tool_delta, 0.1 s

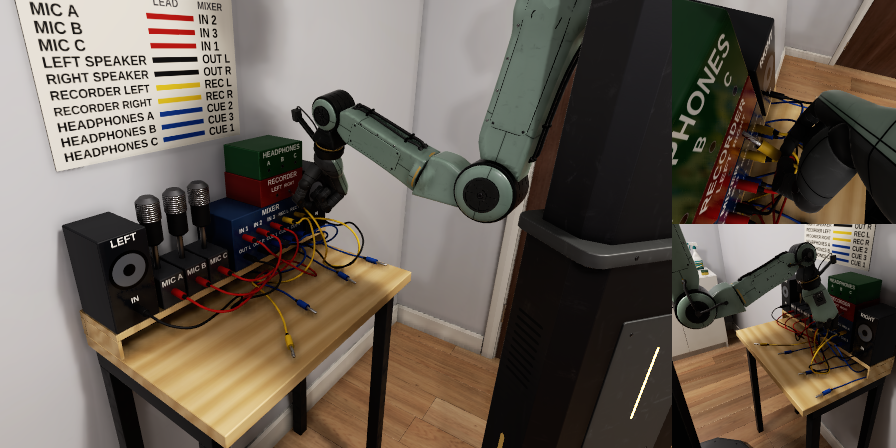R -72 368 952, -57 81 -9, 59 49 64, 0, tips 21 45 129, 25 64 132, 8 54 76, -14 52 67. Base. Camera 539, 1 39 92, 100 -2 0

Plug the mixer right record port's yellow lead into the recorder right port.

R507500487499500499500t503510495i502491494m500500500r500500500 B500500500
